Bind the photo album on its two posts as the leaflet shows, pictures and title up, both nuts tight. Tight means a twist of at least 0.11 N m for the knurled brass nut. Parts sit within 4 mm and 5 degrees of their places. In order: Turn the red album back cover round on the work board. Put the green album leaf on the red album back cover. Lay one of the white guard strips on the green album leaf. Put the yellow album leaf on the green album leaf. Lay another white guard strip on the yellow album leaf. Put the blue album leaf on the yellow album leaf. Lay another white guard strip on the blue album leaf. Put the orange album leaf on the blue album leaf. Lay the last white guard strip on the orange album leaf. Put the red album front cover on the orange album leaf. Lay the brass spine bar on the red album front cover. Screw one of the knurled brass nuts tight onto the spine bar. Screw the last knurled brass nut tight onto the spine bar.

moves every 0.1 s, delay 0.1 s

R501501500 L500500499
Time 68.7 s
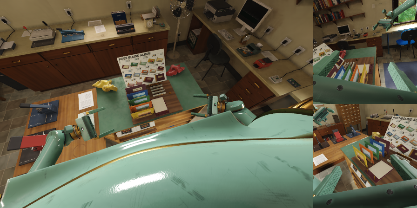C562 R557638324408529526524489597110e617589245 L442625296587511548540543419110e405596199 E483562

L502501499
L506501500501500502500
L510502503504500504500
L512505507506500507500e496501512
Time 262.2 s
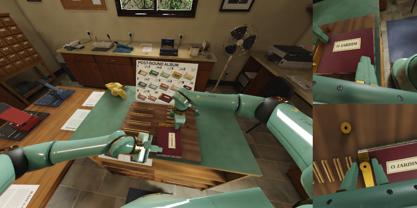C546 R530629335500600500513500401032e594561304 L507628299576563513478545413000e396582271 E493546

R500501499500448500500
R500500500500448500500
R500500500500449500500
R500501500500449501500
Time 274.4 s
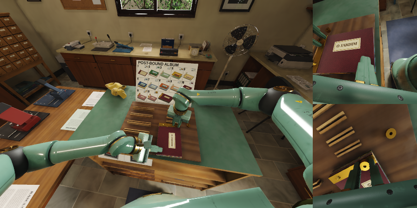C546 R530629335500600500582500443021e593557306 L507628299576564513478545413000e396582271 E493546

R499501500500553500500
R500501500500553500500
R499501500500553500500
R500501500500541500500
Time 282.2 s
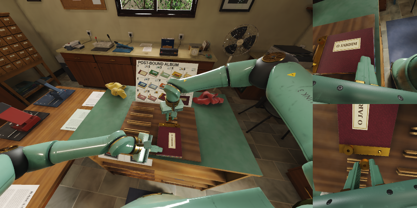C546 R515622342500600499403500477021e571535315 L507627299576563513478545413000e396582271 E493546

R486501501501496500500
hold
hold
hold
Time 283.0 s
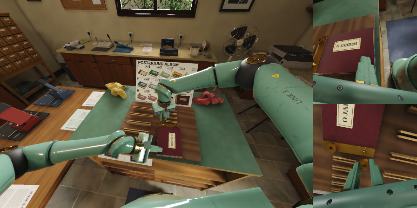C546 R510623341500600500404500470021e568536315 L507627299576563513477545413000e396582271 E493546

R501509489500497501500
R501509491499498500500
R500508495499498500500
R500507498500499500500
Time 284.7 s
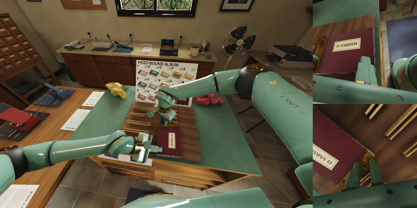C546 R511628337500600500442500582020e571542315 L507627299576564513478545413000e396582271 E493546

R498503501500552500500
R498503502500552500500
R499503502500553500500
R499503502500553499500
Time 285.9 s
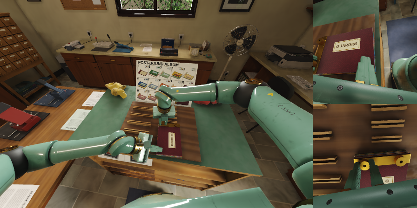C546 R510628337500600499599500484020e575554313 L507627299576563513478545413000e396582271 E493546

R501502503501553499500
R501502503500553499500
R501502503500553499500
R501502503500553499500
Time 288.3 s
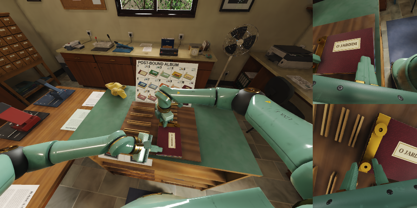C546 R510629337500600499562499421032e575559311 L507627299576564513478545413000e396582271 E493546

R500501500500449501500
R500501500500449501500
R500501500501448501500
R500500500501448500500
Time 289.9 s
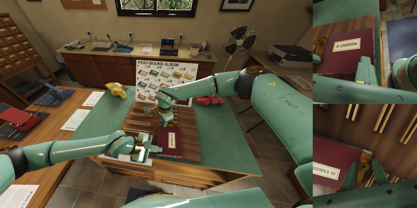C546 R510628337500600501438499579032e571542315 L507627299576563513478545413000e396582271 E493546

R500501500500449500500
R500501500500449500500
R500501500499448500500
R500501499499448500500
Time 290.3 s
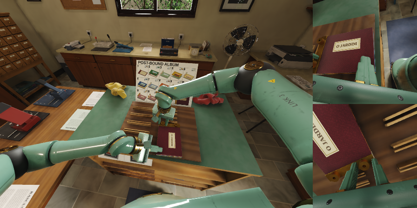C546 R510628338500600500401500513032e569539315 L507627299576563513478545413000e396582271 E493546

R500501500500452501500
R500501500500470501500
R500501500500489500500
hold
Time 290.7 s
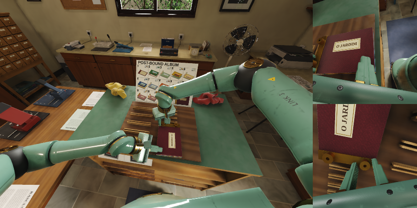C546 R510628338500600500406499466032e568538315 L507627299576563513478545413000e396582271 E493546

hold
R500501499500501500482
hold
R500501500500500500500
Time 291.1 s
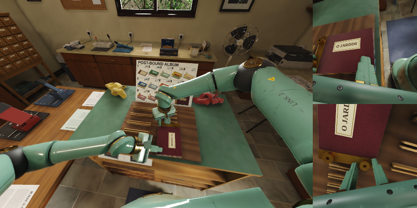C546 R510628337500600500406500467020e568538315 L507627299576563513478545413000e396582271 E493546

hold
R500501500500503500500
R500501500500522500494
R500501500500541500500
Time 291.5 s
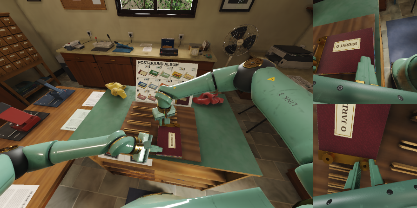C546 R510628337500600500402500480020e569538315 L507627299576563513478545413000e396582271 E493546

R500501500500550500500
R500501500500552500500
R499501500500552500500
R499501501500552499500
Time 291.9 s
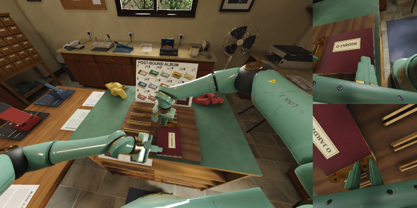C546 R510628337499600500416499554020e570541315 L507627299576564513478545413000e396582271 E493546

R499501501500552499500
R499501501500552500500
R500501501500552500500
R500501501500552500500
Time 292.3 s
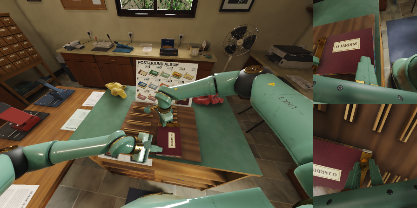C546 R510628337500600500478500598020e571544315 L507627299576564513478545413000e396582271 E493546

R500501501500552500500
R500501501500552499500
R500501502500552499500
R500501502500552500500
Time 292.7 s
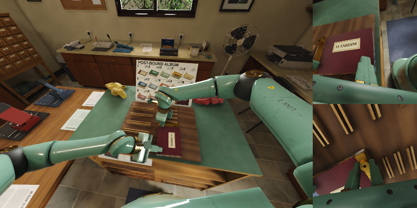C546 R510628337500600500554500584020e572547314 L507627299576564513478545413000e396582271 E493546

R500501502500552500500
R500501502500552499500
R500501503500552499500
R500501503501552500500
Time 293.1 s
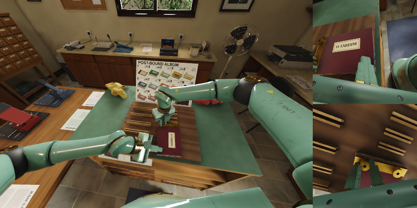C546 R510629337500600499598500521020e574551314 L507627299576563513478545413000e396582271 E493546

R500501503501552499500
R501501503501552499500
R501500503501552499500
R501500503500552499500
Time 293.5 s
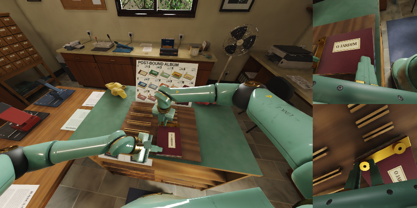C546 R510629337500600499584500446020e575556312 L507627299576563513478545413000e396582271 E493546

R501500502500552499500
R501500502501552499500
R500500502500552499500
R500500502500552499500
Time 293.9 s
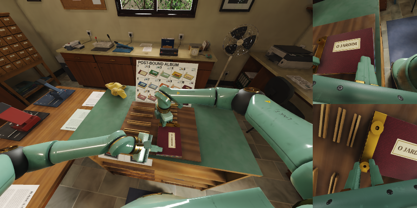C546 R510629337500600499521499402020e576561311 L507627299576563513478545413000e396582271 E493546

R500500502500551499500
R500500501500548500500
R500500501500530500500
R500500501500511500500
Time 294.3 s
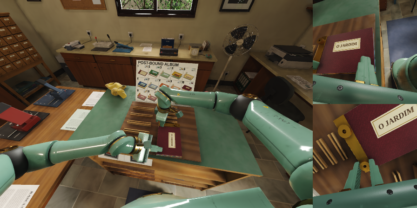C546 R510629337500600499458499409020e576565309 L507627299576563513478545413000e396582271 E493546

hold
hold
R500500501500499500514
R500500501500499500512
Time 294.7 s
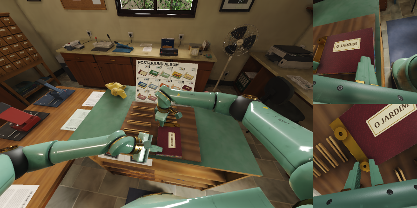C546 R510629337500600499456499410034e576565309 L507627299576563513478545413000e396582271 E493546

hold
hold
R500501499500496500500
R500501499501478500500
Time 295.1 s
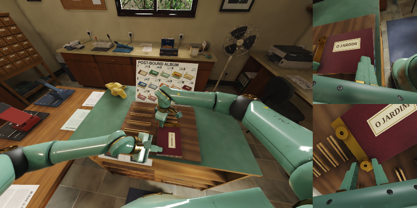C546 R510628337500600499459499409032e576565309 L507627299576563513478545413000e396582271 E493546

R500501500501459500500
R500501500500450500500
R500501500500448500500
R500501500500448501500
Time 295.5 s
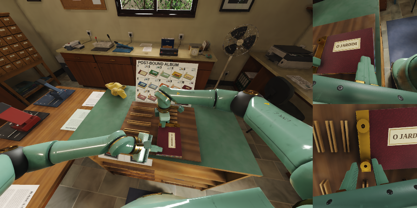C546 R510629337501600500526500403032e575560311 L507627299576563513478545413000e396582271 E493546

R500501500500448501500
R500501500500448500500
R500501499500448500500
R500501499500449500500
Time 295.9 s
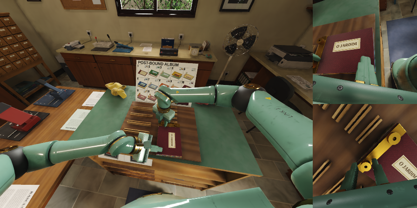C546 R510629337501600500587499451032e575555312 L507627299576563513478545413000e396582271 E493546

R500501500500449501500
R500501500500448501500
R501500500500448500500
R501501500500448500500
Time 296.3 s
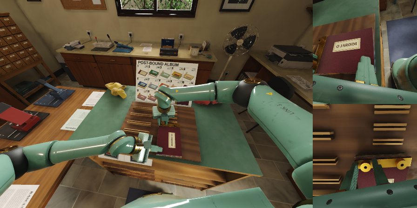C546 R510629337501600500596499526032e573551313 L507627299576563513478545413000e396582271 E493546

R500501500500448501500
R500501499500448501500
R500500500500449501500
R500501500500449500500
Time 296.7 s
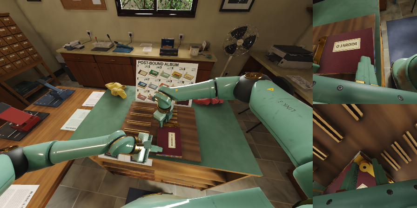C546 R510629337500600500550500587032e572547314 L507627299576563513478545413000e396582271 E493546

R500501500500448500500
R500501499500448501500
R500500500500448501500
R500501500500448500500
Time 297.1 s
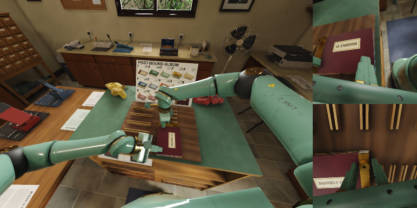C546 R510628337500600500473500596032e571543315 L507627299576563513478545413000e396582271 E493546

R500501500500449500500
R500501500500448501500
R500501499500448501500
R500501500500448500500
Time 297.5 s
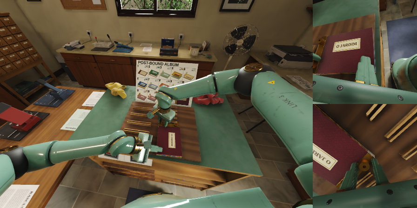C546 R510628337499600500413499549032e570541315 L507627299576563513478545413000e396582271 E493546

R501501500500449500500
R500501500500449500500
R500501499500452500500
R500501500500470500500
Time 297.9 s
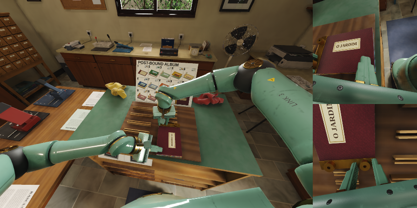C546 R510629337500600500403500476032e568538315 L507627299576563513478545413000e396582271 E493546

R500501500500489500500
hold
hold
R500501500500501500482
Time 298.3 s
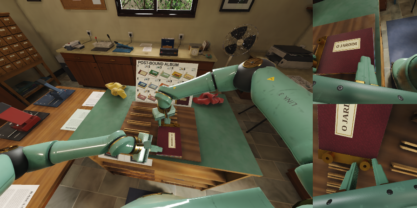C546 R510628337500600500406500466032e568538315 L507627299576563513478545413000e396582271 E493546

hold
hold
hold
hold
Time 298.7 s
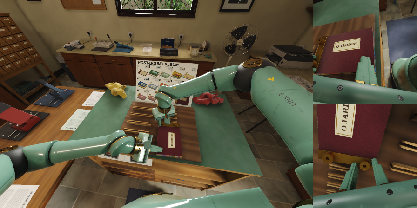C546 R510628338500600500406500467021e568538315 L507627299576563513478545413000e396582271 E493546

hold
R500501499500503500500
R500501499500521500500
R500501499500541500500
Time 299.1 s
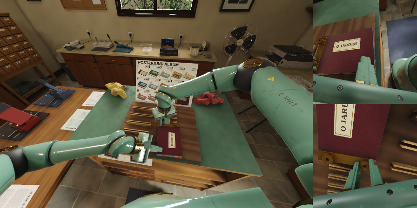C546 R510628337500600500402500480020e568538315 L507627299576563513478545413000e396582271 E493546

R500501499500550500500
R500501499500552500500
R499501500499552500500
R499501500499552500500
